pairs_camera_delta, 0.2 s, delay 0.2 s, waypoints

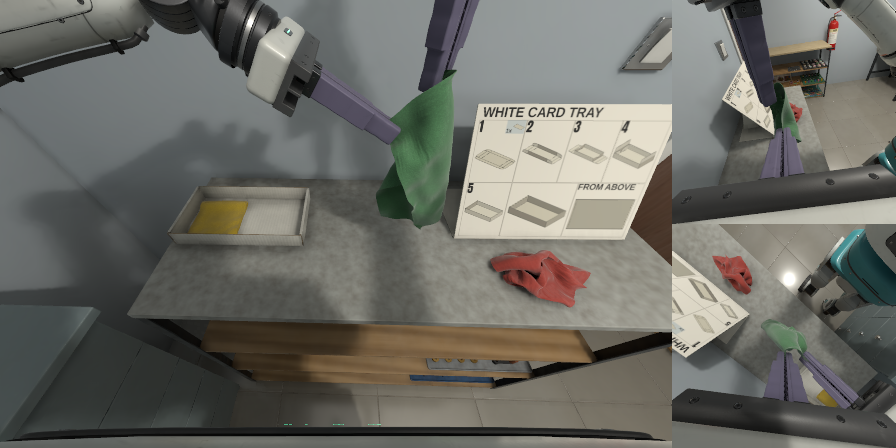R 119 -174 280, -1 67 75, -85 38 -35, 2. L 68 -125 306, 85 36 39, -1 75 -66, 2. Base. Head 0 49. Camera 1353, 0 -66 -75

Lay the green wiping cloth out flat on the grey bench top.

R: position x=+1 y=+2 z=-2 rotation rx=-3.3 ry=+6.3 rz=+15.6 grip=-2 | L: position x=-6 y=-5 z=-7 rotation rx=+0.4 ry=-0.1 rz=-0.2 grip=-2 | base forward=-1 left=+0 turn_left=+0.0 | head pan=-0.5 tilt=-0.1
